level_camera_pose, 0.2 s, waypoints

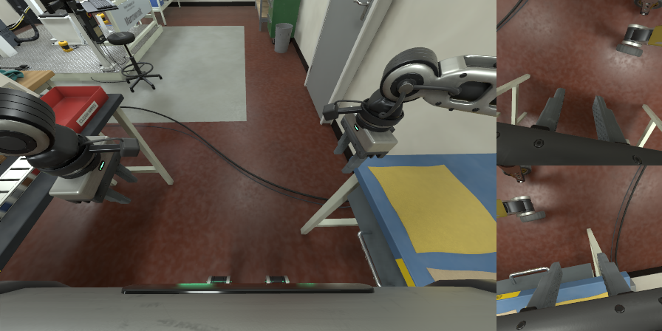R 244 335 259, 0 100 0, -3 0 100, 50. L -276 337 175, 0 99 10, 3 10 -99, 40. Base. Head 0 54. Camera 1317, 0 81 58, 100 0 0
R561584315500600500497500600050 L431584294500599510503510401040 B500500500 E500500

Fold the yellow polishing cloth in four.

R561584314500600500497500600050 L431584293500599511503511401040 B504500499 E499499
